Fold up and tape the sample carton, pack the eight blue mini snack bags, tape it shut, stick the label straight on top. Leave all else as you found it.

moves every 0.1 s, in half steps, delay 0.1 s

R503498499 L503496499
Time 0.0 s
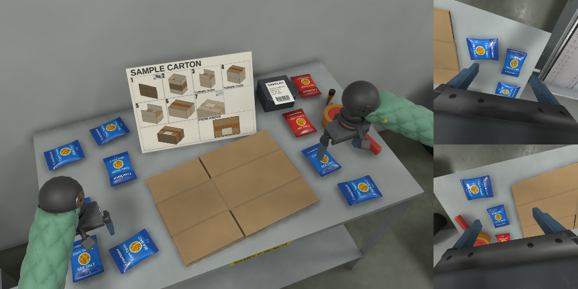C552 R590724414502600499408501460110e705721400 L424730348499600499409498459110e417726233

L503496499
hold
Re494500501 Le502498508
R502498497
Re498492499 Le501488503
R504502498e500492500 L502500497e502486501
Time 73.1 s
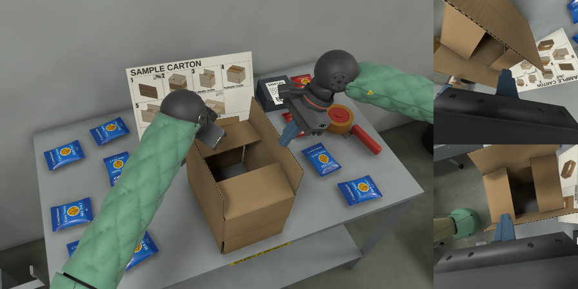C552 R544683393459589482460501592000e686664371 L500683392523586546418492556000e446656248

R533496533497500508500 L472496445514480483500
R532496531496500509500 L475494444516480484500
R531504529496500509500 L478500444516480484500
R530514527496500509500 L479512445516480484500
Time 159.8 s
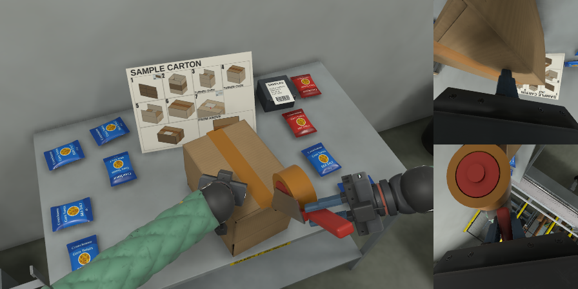C552 R550676338409542497536572441022e715692369 L513715385515570570402500522000e423646253

R503492497
hold
R502496499
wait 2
R502498499
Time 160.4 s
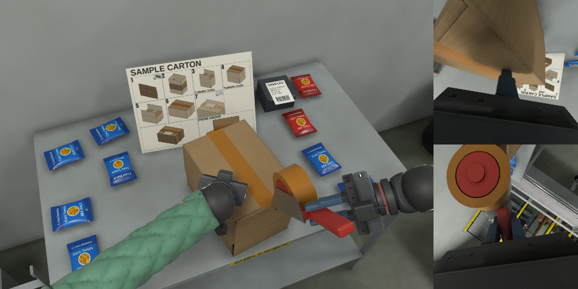C552 R549675338409542497536572441022e715692369 L513715385515570570402500522000e423646253

R501498498
hold
hold
hold
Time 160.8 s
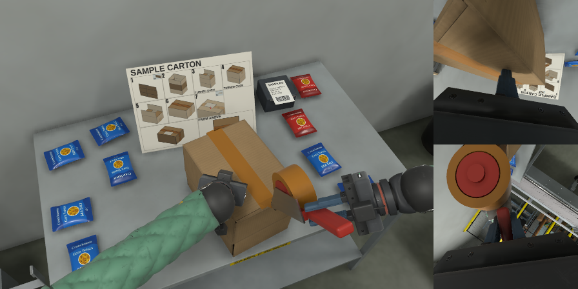C552 R549675338409542497536572441022e714692368 L513715385515570570402500522000e423646253

R504496499501500502500
R504496499501498504500
R502498499501496504500
R503498497501496504500
R503498497498496506500
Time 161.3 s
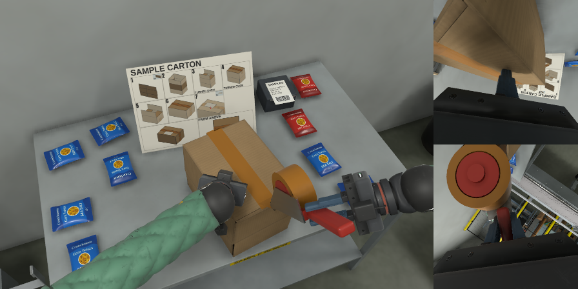C552 R549676338409540495535573441022e716692368 L513715385515570570402500522000e423646253

R505498497498496508500
R505498497498494508500
R505498497498494508500
R505500497498494508500
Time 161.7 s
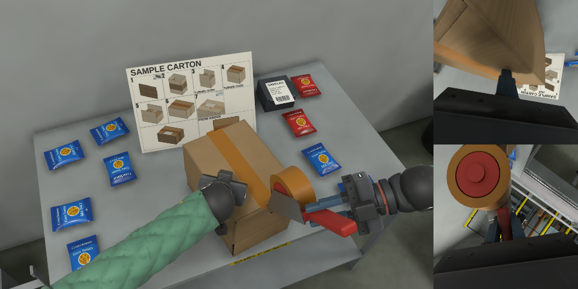C552 R550676337407536491534573441022e719691367 L513715385515570570402500522000e423646253

R503504497498496506500
R501508496499498504500e506492502
R499512496501498504500
R499514498
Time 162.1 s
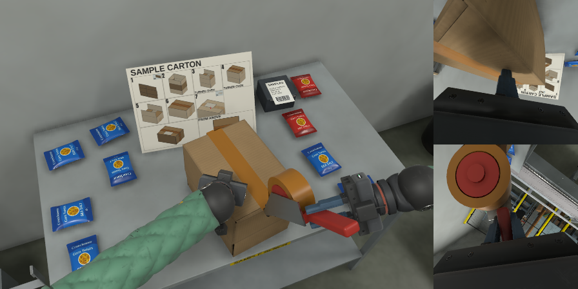C552 R550678337406533487534572440022e721690366 L513715385515570570402500522000e423646253

R498512499
R497506503
R497504505502500501500
R497500505
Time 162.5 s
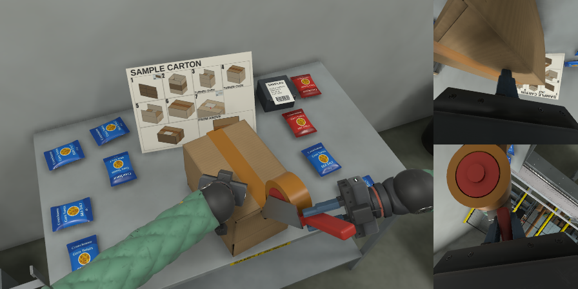C552 R549680337406533487534573440022e721691366 L513715385515570570402500522000e423646253

R498500506
hold
hold
hold
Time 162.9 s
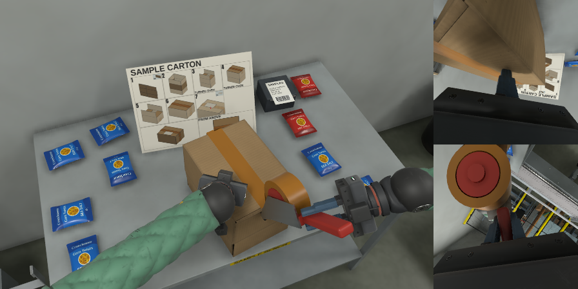C552 R549681338407533486534571439022e721691366 L513715385515570570402500522000e423646253

R501500502
R501504502
R501508502
R501512502
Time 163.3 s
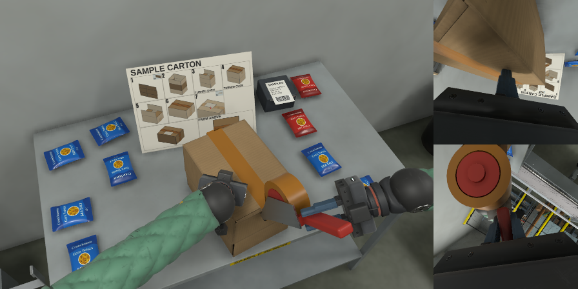C552 R549682338407533486534571439022e721691366 L513715385515570570402500522000e423646253

R501514502e502498501
R499514502e502498501
R499514502
R499514502
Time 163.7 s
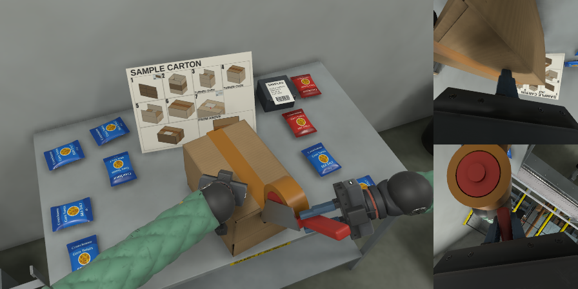C552 R549686338407533486534571439022e722691365 L513715385515570570402500522000e423646253

R499508502
hold
hold
R501504502
R502512501
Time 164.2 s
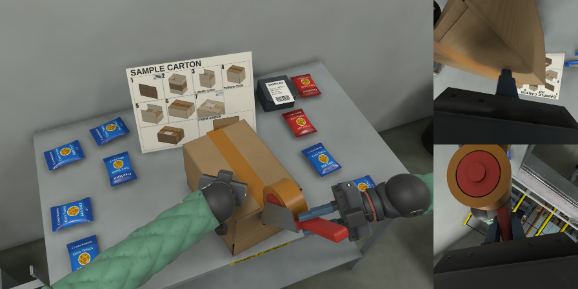C552 R548688338407533486534571439022e722692364 L513715385515570570402500522000e423646253

R500516500
R500516500
R499516502e500498500
R499514502
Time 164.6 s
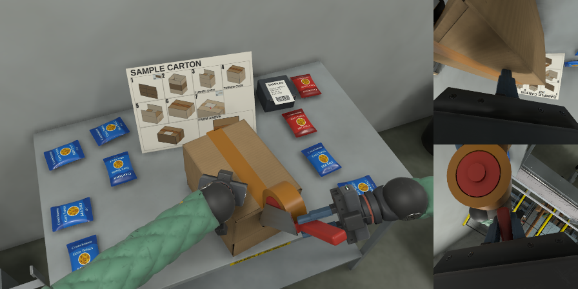C552 R548692338407533487534571439022e723693362 L513715385515570570402500522000e423646253

R501512502
R502510501
hold
hold
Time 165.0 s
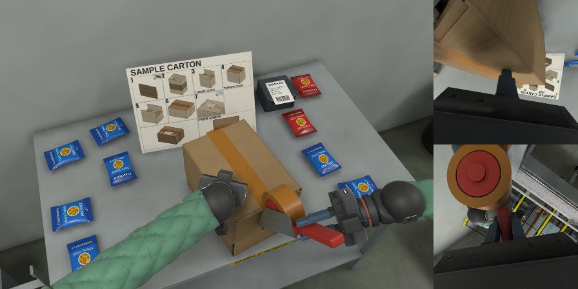C552 R548695338407533487534572439022e723694362 L513715385515570570402500522000e423646253

hold
R495490509500500500500
R490484516495500497500
R488480522491500495500
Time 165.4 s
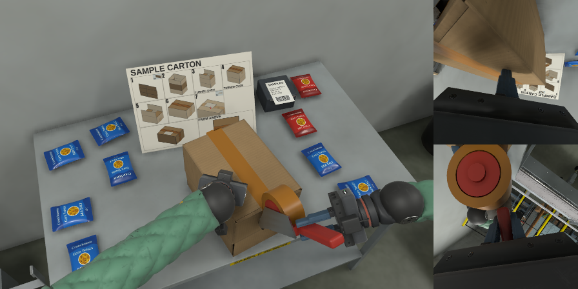C552 R548694339407534486535569437022e722692364 L513715385515570570402500522000e423646253

R487480524491500495500e478474536
R487480525489500493500e478470537
R487482525489500493500e476474535
R487484526491500495500e478478527
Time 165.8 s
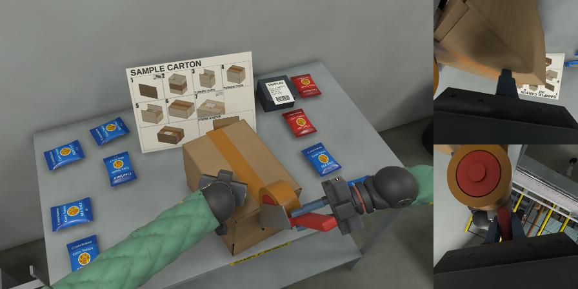C552 R545691343410539481540559430022e718687370 L513715385515570570402500522000e423646253

R489484520493500496500
R489484518495500497500
R491486516495500497500
R494490513 L501506496
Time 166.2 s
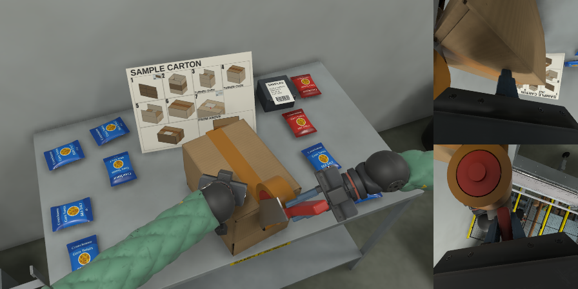C552 R543689347412542477544550425022e715684374 L513715385515570570402500522000e423646253

hold
R499494502505502503500
R502494501
hold
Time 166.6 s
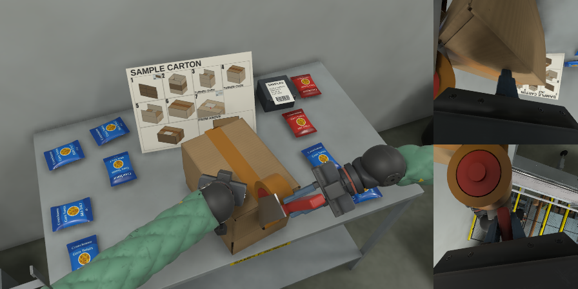C552 R542689348413543477544548424022e714684375 L513715385515570570402500522000e423646253

R502496499 L502508499
R506492491
R513484481505500503500
R523474469505500503500 L503508497
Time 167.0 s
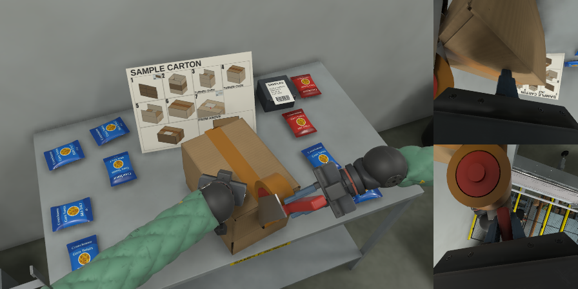C552 R543688347412542478543550425022e715685374 L513715385515570570402500522000e423646253

R531464463507500504500e517490498
R540448475510496501500e524464513
R547432496513494497500e529438524
R551426518514492493500e534418528
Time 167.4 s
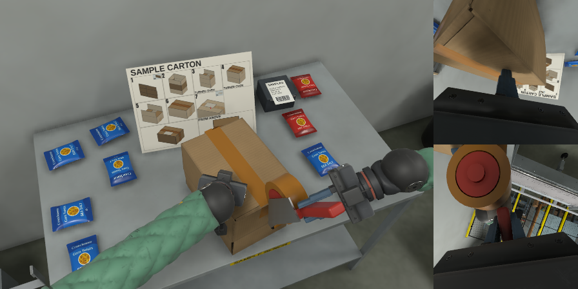C552 R551678343413544479545554429022e720679375 L513715385515570570402500522000e423646253

R554430531517490492500e538414527
R562450548521488491500e549414517
R566478557523488490500e557424503
R570498564523488490500e561434489
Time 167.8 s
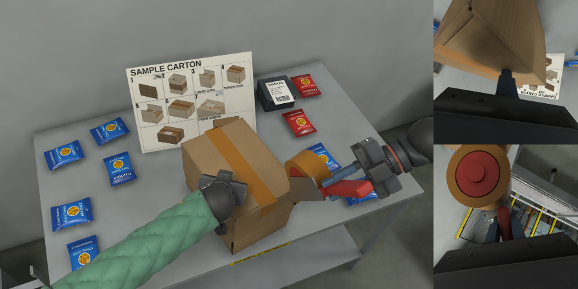C552 R563669351418553479554559440022e731662378 L513715385515570570402500522000e423646253

R569508566524486488500e556444484
R570516564524486488500e550454482 L503506497
R567516566526488488500e546458481
R565518565523488490500e541466480 L501508496
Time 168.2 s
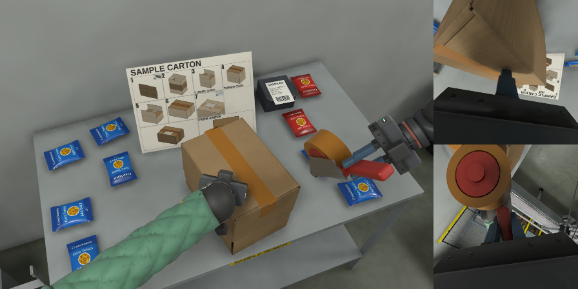C552 R577673365425563480564562455022e743651374 L513715385515570570402500522000e423646253

R568516572524488488500e536466481
R568520570524488488500e532472480
R566526569526488488500e528476481
R561530568524488488500e521482485
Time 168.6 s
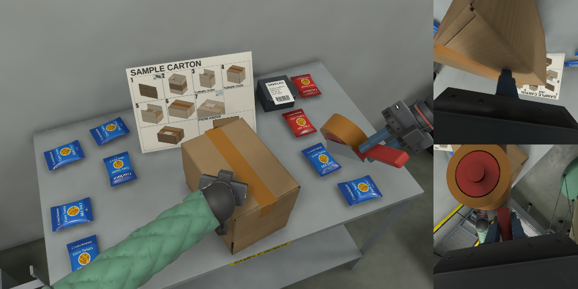C552 R591678380432572485573562472022e752644369 L513715385515570570402500522000e423646253

R558534569524488488500e516486488
R554536568524488488500
R552538570526488488500
R546540568524488488500
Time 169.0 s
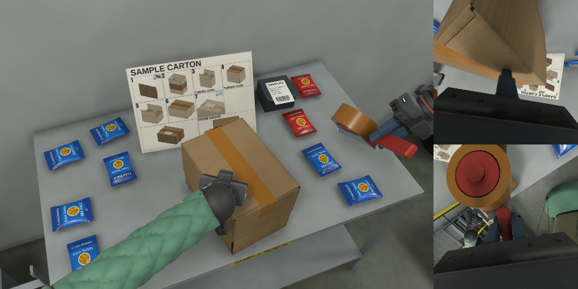C552 R603686395440580491580559488022e756641366 L513715385515570570402500522000e423646253

R544546568524488488500
R540550567524488488500
R538552566524488488500
R534552567524488488500
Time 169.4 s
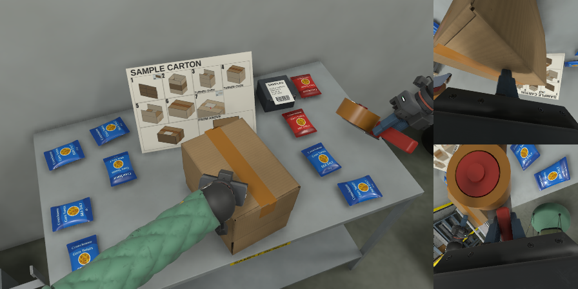C552 R612697410448585499585552504022e757642365 L513715385515570570402500522000e423646253

R531554568523488490500
R531552570523490490500
R531552570523490490500e482512514
R530554572523488490500e477514517
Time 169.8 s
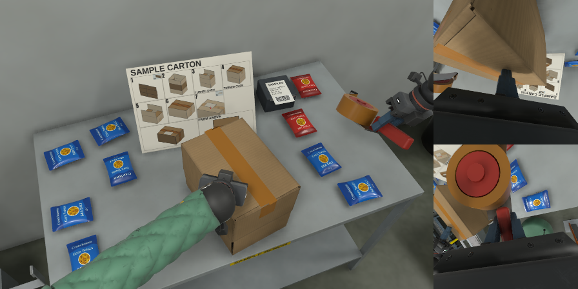C552 R619710425455589508588543518022e755644366 L513715385515570570402500522000e423646253

R527552569523488490500e477518515
R527552569523490490500e476522514
R527554569523490490500e475522516
R525556569523488490500
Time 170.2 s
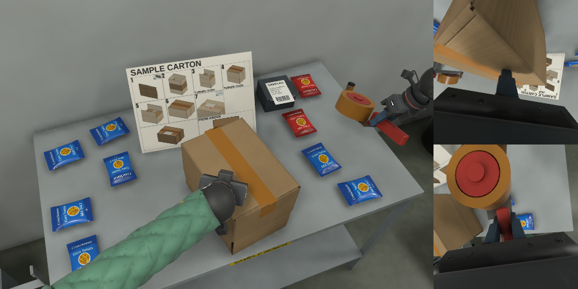C552 R625722440461591518589532531022e752647368 L513715385515570570402500522000e423646253

R525558569523488490500
R526556567523490490500
R524558564523490490500
R520562563523490490500
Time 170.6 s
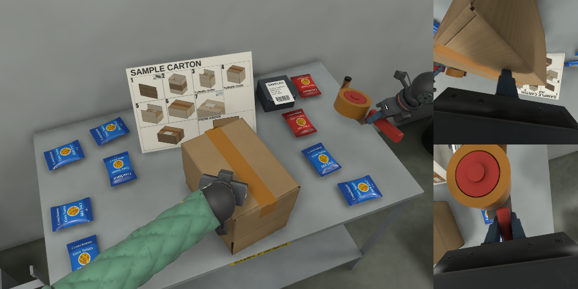C552 R630735455467590528588519543022e748652370 L513715385515570570402500522000e423646253

R515564562521490491500
R504570553519490493500
R496574545516492494500e449540520
R490580537516494496500e445544520
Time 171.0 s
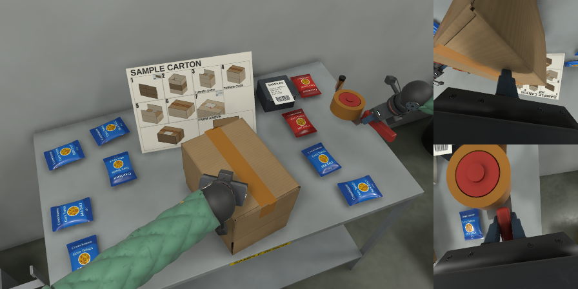C552 R633751467471589536586508550022e741659372 L513715385515570570402500522000e423646253

R489576532516494496500
R493570519
R494558509506498500500
R497544503
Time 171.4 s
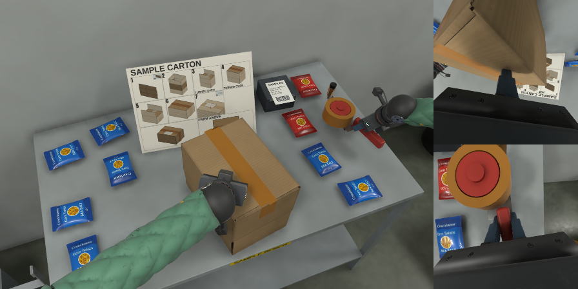C552 R632766473472587541585502553022e734666374 L513715385515570570402500522000e423646253

R496530499
R499512498
hold
R497494497
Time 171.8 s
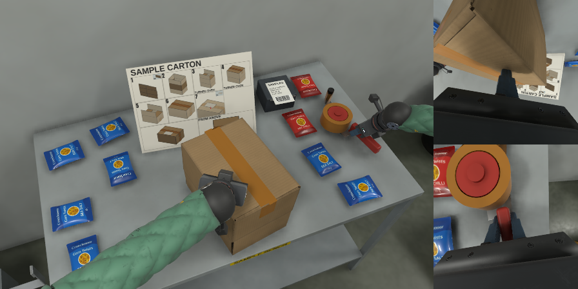C552 R631771473472587541585502553022e732669374 L513715385515570570402500522000e423646253

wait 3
R497492497
R497490497
R497490497
hold
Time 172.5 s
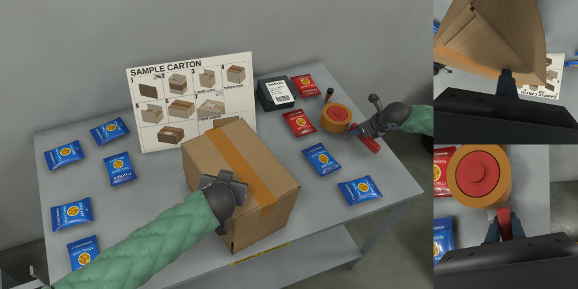C552 R631771473472587541585502553022e732669374 L513715385515570570402500522000e423646253

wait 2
R499496498
R501500498
R501502498
R501504498
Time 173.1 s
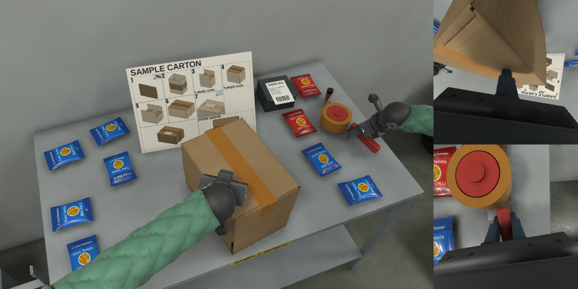C552 R631771473472587541585502553022e732669374 L513715385515570570402500522000e423646253

R499502498
R499500498
R501500498
R501500496
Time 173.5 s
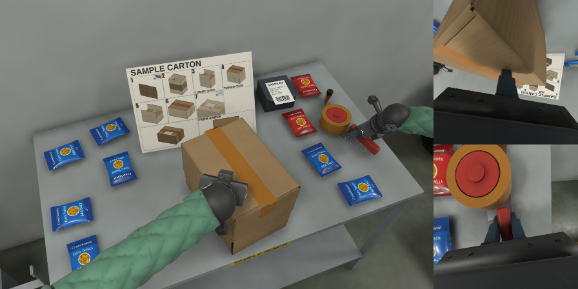C552 R631773473472587541585502553022e731670374 L513715385515570570402500522000e423646253

R501500496
R499494498
hold
hold
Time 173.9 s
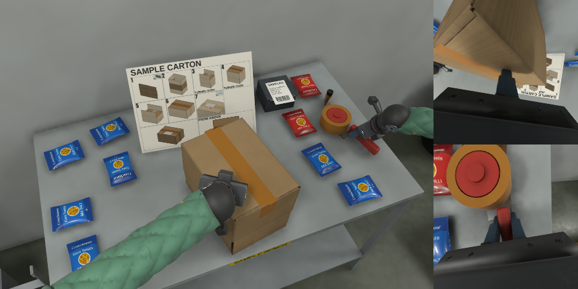C552 R631773473472587541585502553022e731670374 L513715385515570570402500522000e423646253

hold
hold
hold
R501496498500500500528
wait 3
